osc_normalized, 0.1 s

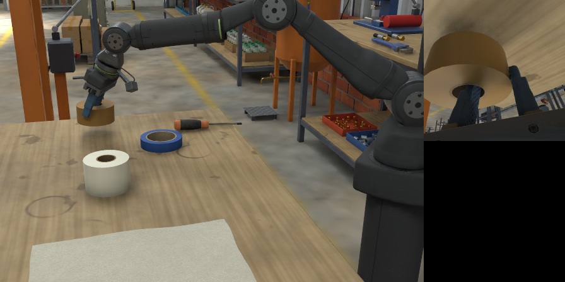R 388 -764 82, 14 -41 -90, 95 32 1, 39. Camera 1372 234 515, -79 -49 -36, -52 85 0

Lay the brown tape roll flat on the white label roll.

[0.095, 0.096, 0.032, 0.002, 0.005, -0.063, 0.46]
